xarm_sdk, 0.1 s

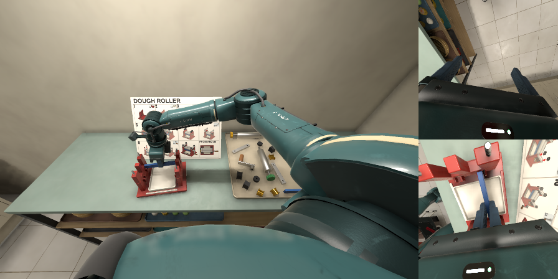R 514 -54 88, 5 12 -99, 92 -38 0, 8. L 275 419 253, 0 0 -100, -50 87 0, 110. Base. Head -31 43. Camera 100 -43 563, 62 -38 -69, -52 -86 0
right.set_servo_cartesian([513.5, -53.7, 87.6, -179.8, -7.4, 67.5])
right.set_gripper_position(61)
left.set_servo_cartesian([274.7, 419.4, 252.9, -179.8, 0.1, -149.9])
left.set_gripper_position(850)
base.move(0.0, 0.0, 0.0)
head.move(-31.1, 43.3)

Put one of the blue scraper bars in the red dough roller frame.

right.set_servo_cartesian([514.0, -52.7, 82.6, -180.2, -6.9, 67.5])
right.set_gripper_position(1)
left.set_servo_cartesian([274.4, 419.3, 252.9, -179.8, 0.1, -149.9])
base.move(-0.1, -0.1, 0.0)
